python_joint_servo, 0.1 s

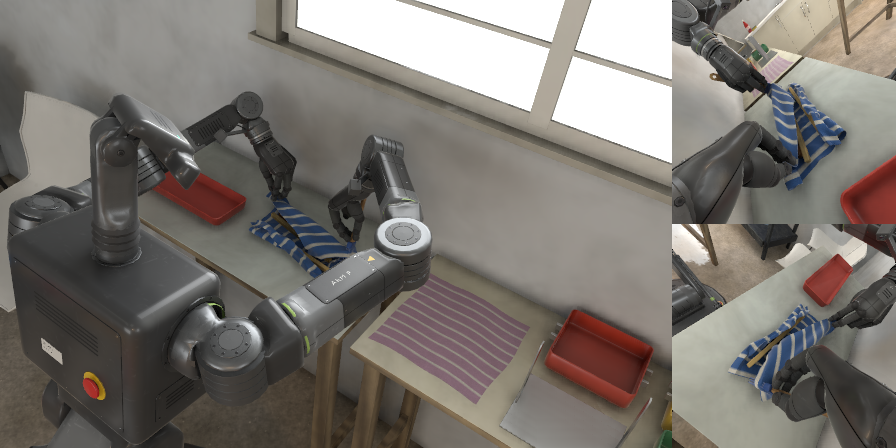R joints 106 19 -96 61 114 -81 -56, 582 -86 864, -1 -32 -95, -13 94 -31, 2, tips 17 35 124, 25 51 124, 6 53 125, -10 44 56, -22 41 51. L joints 80 23 -45 50 91 -95 -74, 619 165 835, 0 -6 -100, 10 99 -6, 0, tips 13 -45 124, 25 -51 126, 7 -55 127, -10 -43 56, -22 -42 51. Torso joints 181. Base. Camera -319 -608 1757, 65 41 -64, 58 -81 7
right.servo_j([1.844, 0.324, -1.675, 1.065, 1.992, -1.416, -0.976])
right.gripper.move(0.002)
right.move_thumb(0.017, 0.035, 0.124)
right.move_index(0.025, 0.051, 0.124)
right.move_middle(0.006, 0.053, 0.125)
right.move_ring(-0.010, 0.044, 0.056)
right.move_little(-0.022, 0.041, 0.051)
left.servo_j([1.395, 0.407, -0.781, 0.881, 1.595, -1.653, -1.293])
left.gripper.move(0.000)
left.move_thumb(0.013, -0.045, 0.124)
left.move_index(0.025, -0.051, 0.126)
left.move_middle(0.007, -0.055, 0.127)
left.move_ring(-0.010, -0.043, 0.056)
left.move_little(-0.022, -0.042, 0.051)
torso.move(0.181)
base.move(0.000, 0.000, 0.000)

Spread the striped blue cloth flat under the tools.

right.servo_j([1.852, 0.319, -1.688, 1.066, 1.975, -1.416, -0.938])
right.gripper.move(0.000)
right.move_thumb(0.021, 0.074, 0.102)
right.move_index(0.020, 0.038, 0.118)
right.move_middle(0.004, 0.037, 0.115)
right.move_ring(-0.011, 0.044, 0.055)
right.move_little(-0.021, 0.041, 0.051)
left.servo_j([1.395, 0.408, -0.782, 0.879, 1.593, -1.654, -1.295])
left.move_thumb(0.020, -0.083, 0.101)
left.move_index(0.017, -0.028, 0.114)
left.move_middle(0.004, -0.030, 0.112)
left.move_ring(-0.010, -0.042, 0.056)
